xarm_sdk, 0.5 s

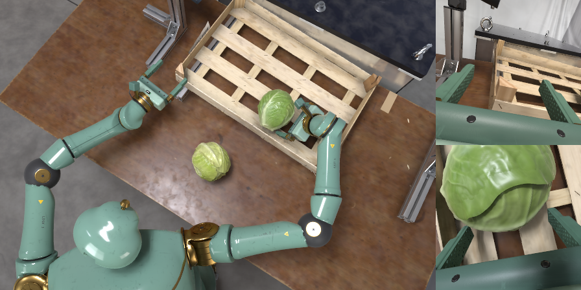R 536 -609 829, 50 24 -83, 64 -75 17, 110. L 755 -253 915, 61 -79 -1, -79 -61 0, 96. Camera 192 -272 1912, 28 -7 -96, -23 -97 0
right.set_servo_cartesian([536.5, -609.4, 829.2, 168.3, -31.8, 47.0])
right.set_gripper_position(850)
left.set_servo_cartesian([755.0, -252.7, 914.9, -161.2, -89.2, -71.3])
left.set_gripper_position(742)

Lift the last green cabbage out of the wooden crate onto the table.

right.set_servo_cartesian([582.9, -568.2, 833.5, 171.7, -35.0, 51.3])
left.set_servo_cartesian([756.3, -254.4, 911.3, -160.5, -89.2, -71.9])
